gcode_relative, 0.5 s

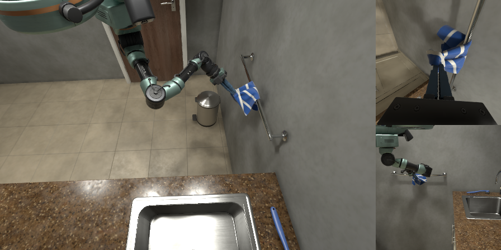R 478 266 1066, 70 30 -65, 48 48 73, 2. Camera 775 -371 1726, -41 40 -82, 73 68 -3

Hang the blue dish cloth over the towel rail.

G91 G1 X27.5 Y27.3 Z-57.9 A-1.2 B1.5 C-0.1 S0.0
